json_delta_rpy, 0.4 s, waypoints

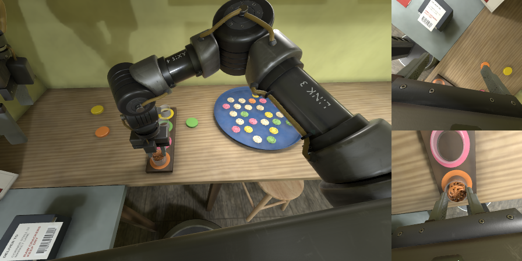R 412 86 74, 0 0 -100, -4 -100 0, 39. L 383 305 327, -11 28 -95, 93 36 0, 110. Base. Head -9 52. Camera 125 -11 544, 61 -9 -78, -15 -99 0

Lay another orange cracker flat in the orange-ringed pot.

{"right": {"position": {"x": 1.7, "y": -2.3, "z": 2.0}, "rotation": {"roll": 0.2, "pitch": 0.2, "yaw": 0.5}, "grip": 0.49}, "left": {"position": {"x": 0.8, "y": 0.5, "z": -0.7}, "rotation": {"roll": -0.1, "pitch": -0.1, "yaw": 0.0}}}
